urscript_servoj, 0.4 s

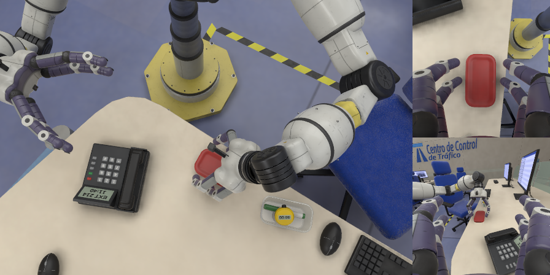R joints 34 25 -6 120 -84 71 -113, 648 -117 311, 22 97 -7, 97 -23 -5, 202, tips 29 -117 235, 29 116 235, -29 116 235, -29 -116 235. L joints 67 41 -54 95 -83 98 -148, 693 246 45, -15 -42 -90, -95 32 1, 116, tips 29 71 234, 29 -70 234, -29 -70 235, -29 71 235. Torso joints 455. Camera 895 253 1031, -28 -5 -96, -17 99 0
servoj([0.5915, 0.4320, -0.0960, 2.0907, -1.4734, 1.2358, -1.9763]) # right
rq_move(0) # right
set_thumb([0.029, -0.117, 0.235]) # right
set_index([0.029, 0.116, 0.235]) # right
set_middle([-0.029, 0.116, 0.235]) # right
set_ring([-0.029, -0.116, 0.235]) # right
servoj([1.1713, 0.7235, -0.9361, 1.6495, -1.4499, 1.7156, -2.5911]) # left
rq_move(108) # left
set_thumb([0.029, 0.071, 0.234]) # left
set_index([0.029, -0.070, 0.234]) # left
set_middle([-0.029, -0.070, 0.235]) # left
set_ring([-0.029, 0.071, 0.235]) # left
set_torso([0.455])

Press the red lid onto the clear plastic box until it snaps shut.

servoj([0.5912, 0.4317, -0.0963, 2.0899, -1.4735, 1.2355, -1.9773]) # right
servoj([1.1579, 0.7268, -0.9388, 1.6525, -1.4594, 1.7019, -2.5975]) # left
rq_move(107) # left
set_thumb([0.029, 0.072, 0.234]) # left
set_index([0.029, -0.072, 0.234]) # left
set_middle([-0.029, -0.071, 0.235]) # left
set_ring([-0.029, 0.072, 0.234]) # left
